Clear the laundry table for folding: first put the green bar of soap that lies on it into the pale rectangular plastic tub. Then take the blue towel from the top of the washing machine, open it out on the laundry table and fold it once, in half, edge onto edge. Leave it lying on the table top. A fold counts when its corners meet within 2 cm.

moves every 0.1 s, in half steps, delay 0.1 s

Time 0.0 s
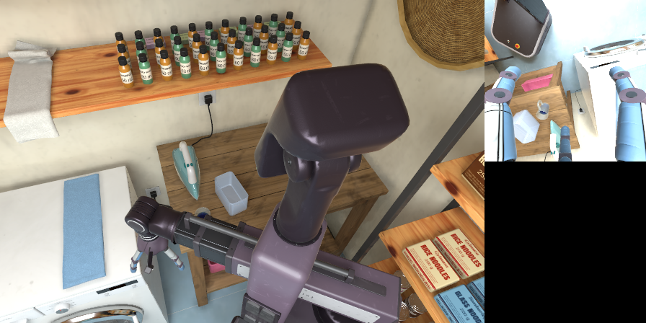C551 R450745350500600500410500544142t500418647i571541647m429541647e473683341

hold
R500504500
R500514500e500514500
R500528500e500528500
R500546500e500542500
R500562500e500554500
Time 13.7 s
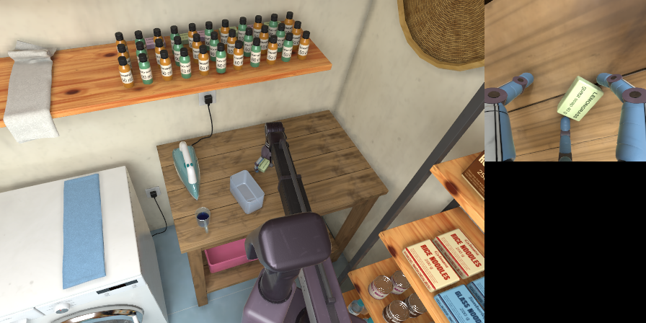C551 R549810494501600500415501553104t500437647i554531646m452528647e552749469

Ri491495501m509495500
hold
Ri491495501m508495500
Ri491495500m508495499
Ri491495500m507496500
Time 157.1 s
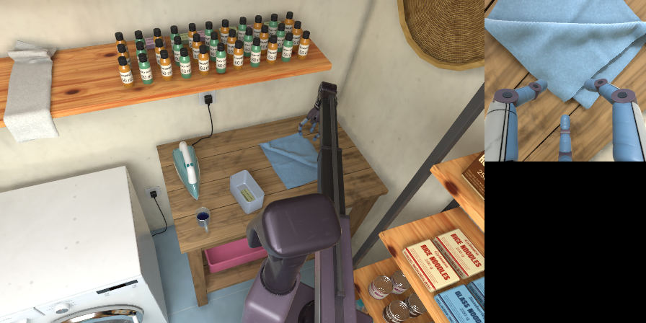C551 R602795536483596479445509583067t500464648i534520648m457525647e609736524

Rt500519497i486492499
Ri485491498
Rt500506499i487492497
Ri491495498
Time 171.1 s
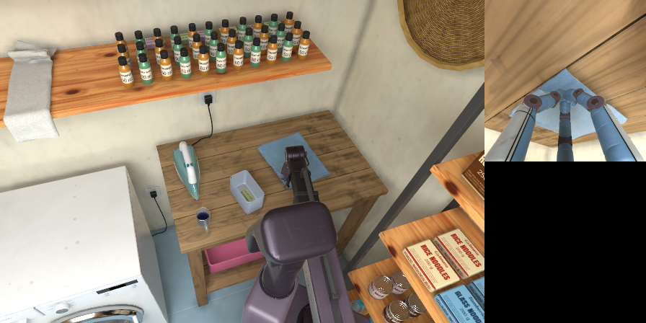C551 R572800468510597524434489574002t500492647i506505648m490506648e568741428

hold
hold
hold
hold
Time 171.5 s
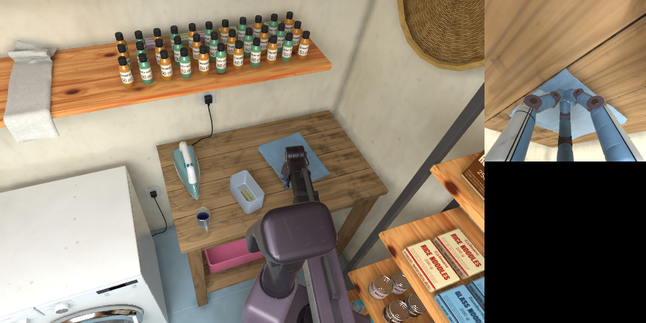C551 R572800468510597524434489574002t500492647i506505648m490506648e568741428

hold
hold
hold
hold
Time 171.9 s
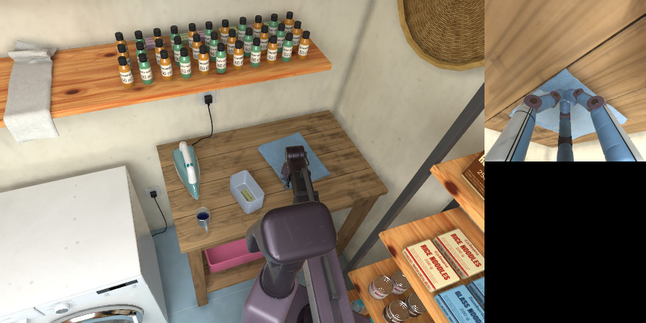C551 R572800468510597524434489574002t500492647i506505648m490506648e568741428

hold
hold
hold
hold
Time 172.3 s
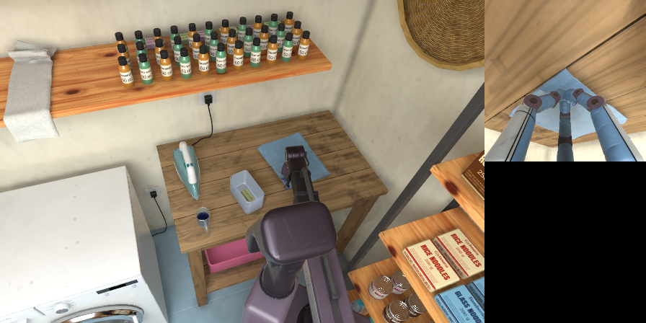C551 R572800468510597524434489574002t500492647i506505648m490506648e568741428

hold
hold
R500502500
R500514500e500514500
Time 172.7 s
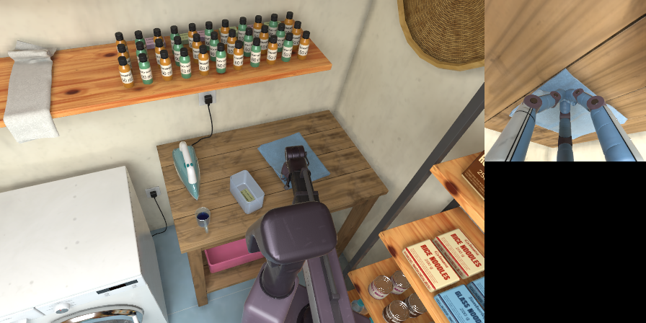C551 R572800468510597524434489574002t500493647i506505648m490506648e568741428

R500530500e500530500
R500542500e499542498
R500544500e499544498
Re499532498
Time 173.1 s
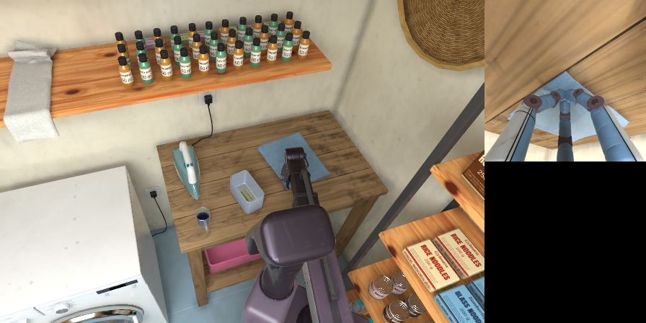C551 R572804468510597524434489574002t500493647i506505648m490506648e568746428

hold
hold
hold
hold
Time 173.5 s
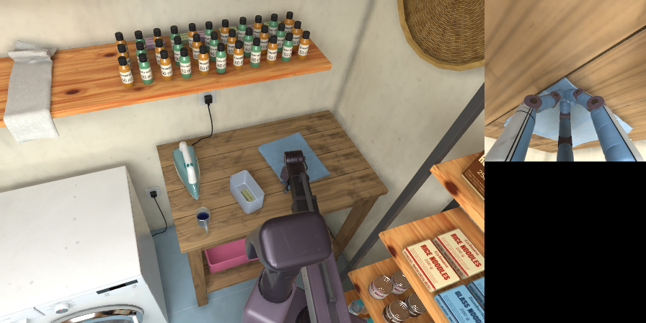C551 R572807468510597524434489574002t500493647i506505648m490506648e568748428

hold
hold
Rt500531476i464478462m539478462
Rt500514489i480487481m523487481
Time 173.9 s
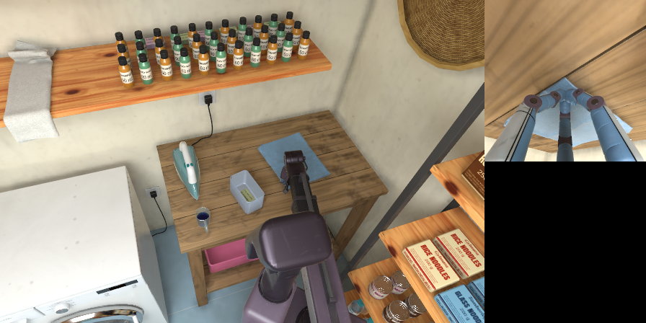C551 R572807468510597524434489574002t500493647i506505648m490506648e568748428

Rt500490498i506502496m498502496
Rt500480500i518509499m487508499
Rt500478501i520511500m485510499
Rt500484501m486509501
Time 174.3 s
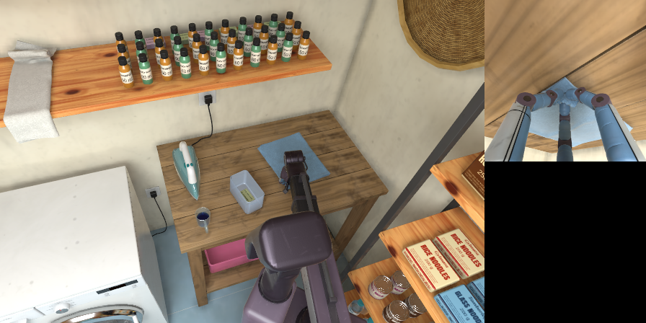C551 R572807468510597524434489574022t500480646i515508645m484509646e568748428

Rt500496501i506504501m494504501
Rm499500501
Rt500506498i493496498m507496498
Rt500516494i480489492m520488491
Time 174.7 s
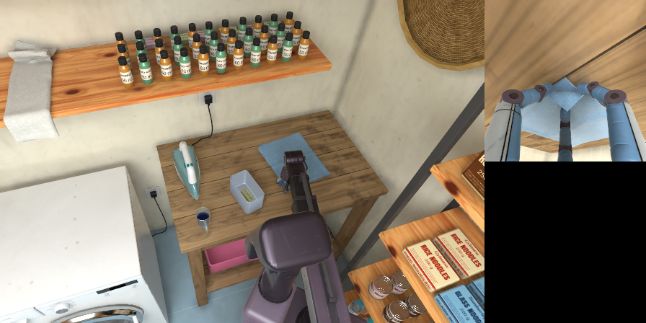C551 R572807468510597524434489574043t500471647i526515646m474515647e568748428

Rt500518493i477487489m523487489
Rt500510497i487493495m512493495
Rt500501501i499499501m501500501
Rt500497503i502503503m498503503
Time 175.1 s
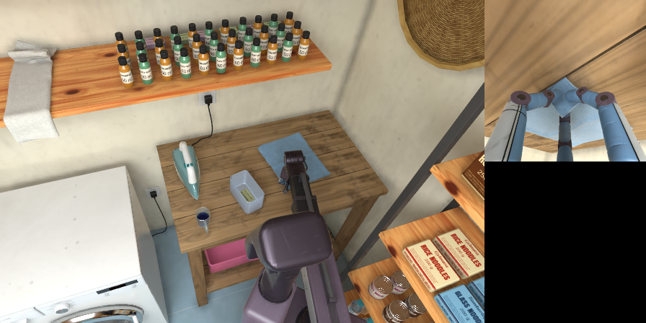C551 R572807468510597524434489574005t500487641i509504640m491504639e568748428

Rt500496503i503503504m497503504
Ri504503503m496503503
Rt500498502m497502503
Ri502501501
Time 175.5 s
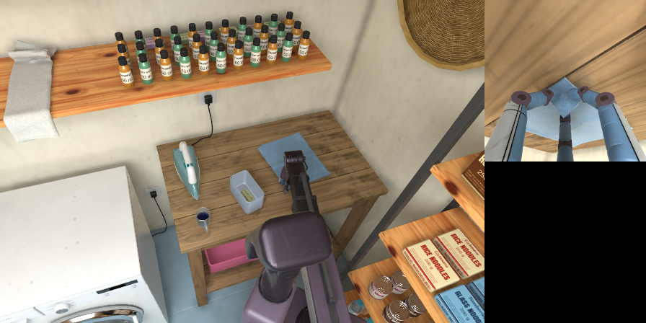C551 R572807468510597524434489574013t500483644i512507644m488507644e568748428

Rt500499501i502501501m498501501
R500496500m499501501
R500482500i501501501e499482498
R500464500i501501501e499464498
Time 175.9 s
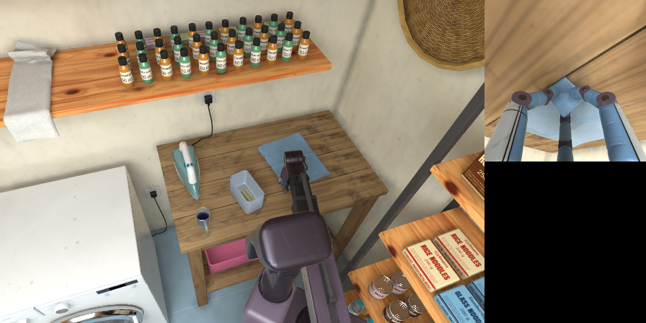C551 R572807468510597524434489574018t500482646i514508645m486508645e568748428

R500448500m499500500e499450498
R500444500e499444498
R500452500e499452498
hold
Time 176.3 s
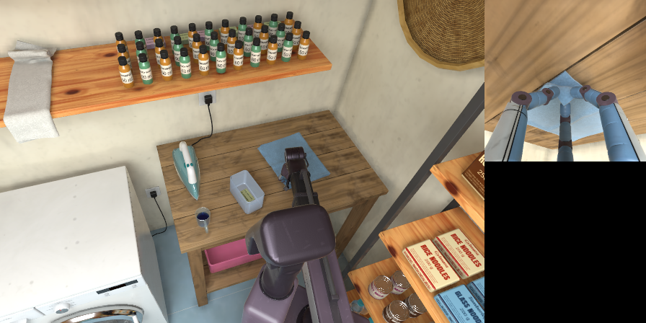C551 R572801468510597524434489574019t500482646i515509646m485509646e568742428

Rt500495501i505503501m495503501
Rt500490501i509505501m491505501
hold
Rt500495500
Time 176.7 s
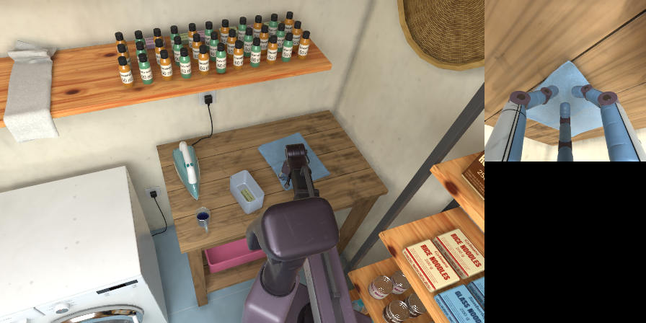C551 R572797468510597524434489574028t500477647i519511646m481511646e568738428

hold
hold
R505500520497492499500t500497500i503502500m497502500
R509502546493484497500t500491500i508504500m492505500
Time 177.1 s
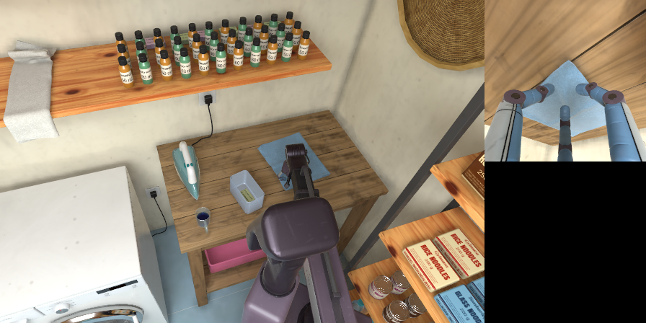C551 R572797468510597524434489574039t500472647i524514647m476514647e568738428

R516504584488472496500t500489500i510505500m491506500
R522506616482462494500t500492500
R524506635480456494500
R528506645478452495500
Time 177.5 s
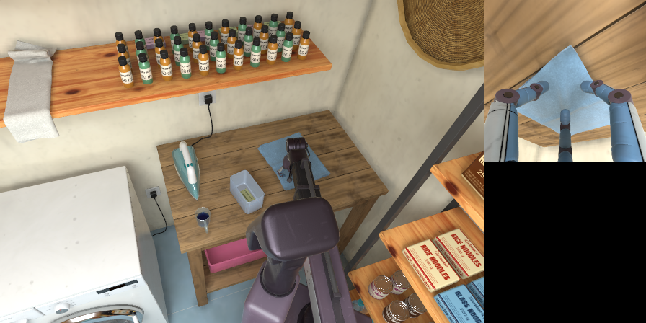C551 R574798477509597520426493567059t500462647i532518647m468519647e569738440

R527504648479450496500
R525504649479450496500
R527504648480450498500
R528502649480450498500
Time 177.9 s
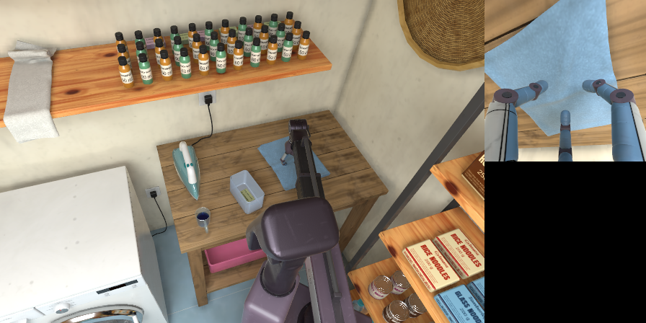C551 R577799499508599511411502546062t500461647i534519647m467520647e573738467

R528502649481450500500
R526502650479448501500
R525502649480448503500
R526500646480450503500
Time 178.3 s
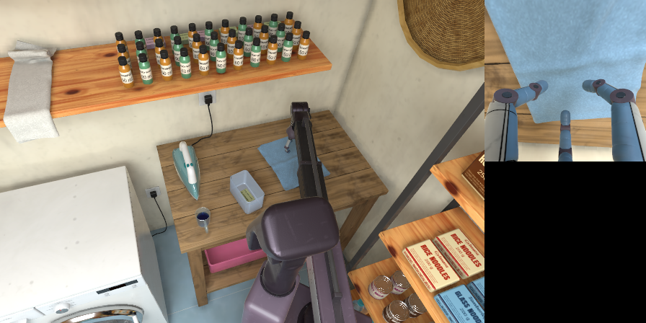C551 R581799521507600503402506521062t500461647i534519647m467520647e577738494

R523498626483458503500
R520498602486466504500
R512498565492478502500
hold
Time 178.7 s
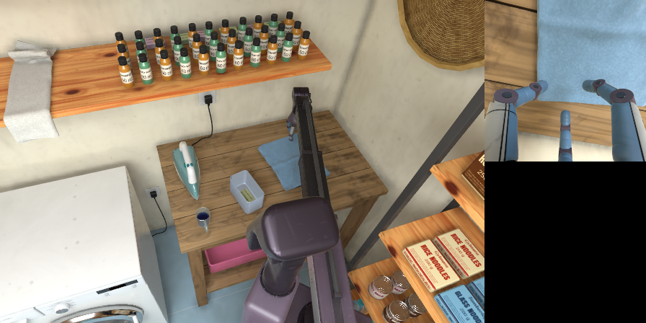C551 R585799541505600494400505497062t500461647i534519647m467520647e581738519

R501500513
R500500504500498500500
hold
hold
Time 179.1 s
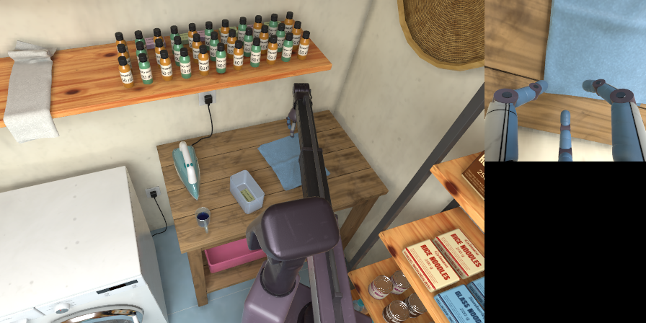C551 R585799545505600493400505492062t500461647i534519647m467520647e582738524

R499500494
R498500489
R498500489
hold
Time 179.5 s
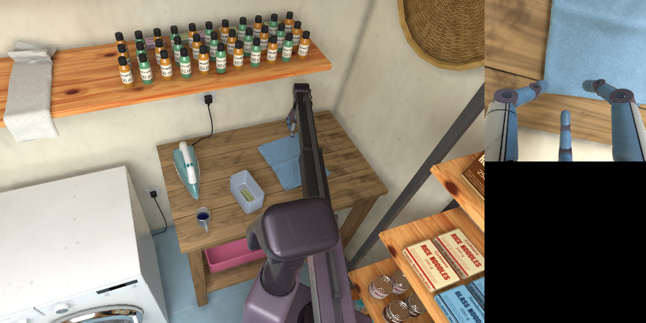C551 R585799544505600493400505491062t500461647i534519647m467520647e581738523

hold
R499500498
hold
hold
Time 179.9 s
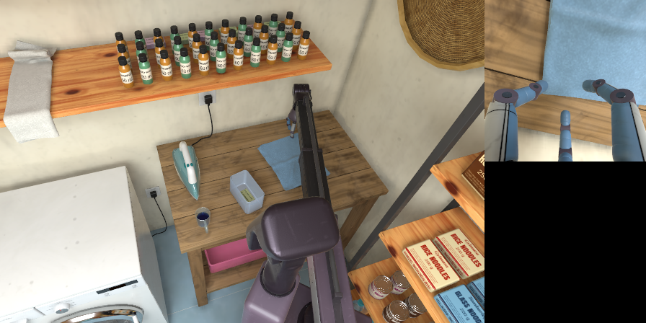C551 R585799544505600493400505491062t500461647i534519647m467520647e581738523

hold
Rt500510500i491495500
Rt500515503i491495503
Rt500516502i491495503
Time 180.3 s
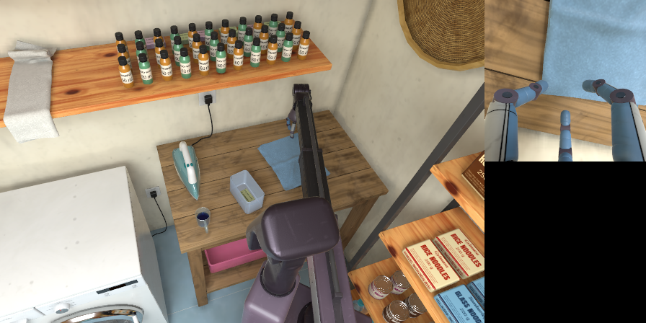C551 R585799544505600493400505491060t500463647i533519647m467520647e581738523

Rt500518499i489494501
Rt500514498i486492499
Ri486492497
Rt500504499
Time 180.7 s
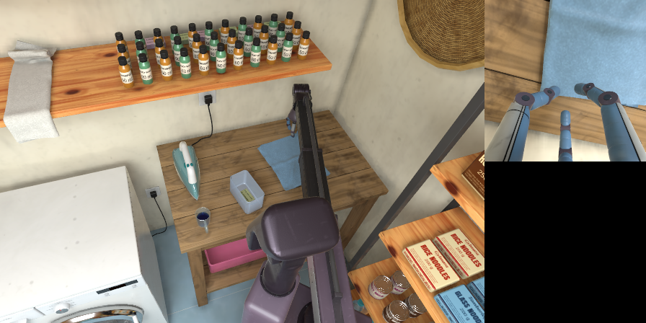C551 R585799544505600493400505491035t500485647i520511649m467520647e581738523

hold
hold
hold
R500502500
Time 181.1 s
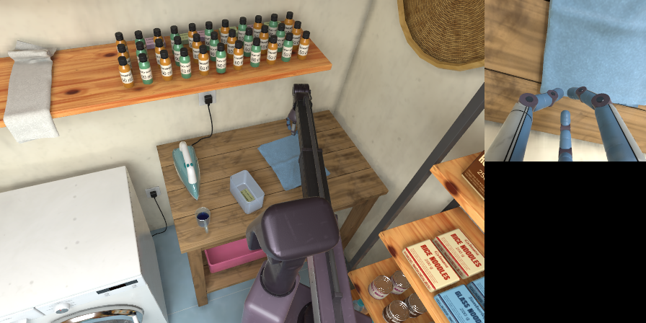C551 R585799544505600493400505491026t500488647i511506647m467520647e581738523

R500510500e501510502
R500526500e501526502
R500544500e501542502
R500554500e501554502
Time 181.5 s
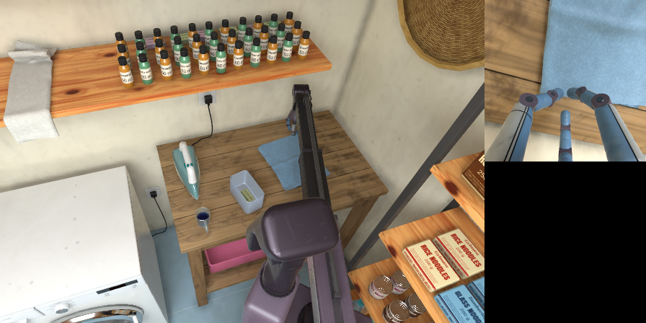C551 R585801544505600493400505491026t500488647i511506647m467520647e581741523

R500552500e501552502
R500536500e501538502
hold
hold
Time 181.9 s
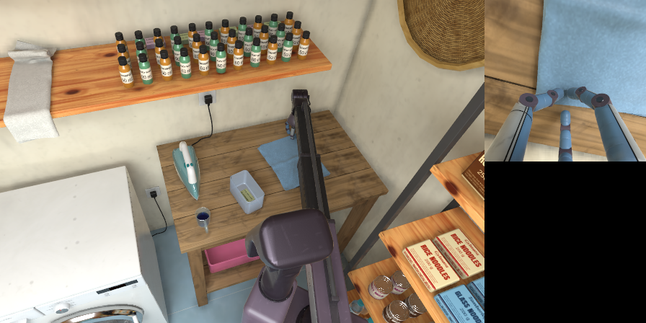C551 R585808544505600493400505491026t500488647i511506647m467520647e581747523

hold
hold
Rm513492500
Rm509494503
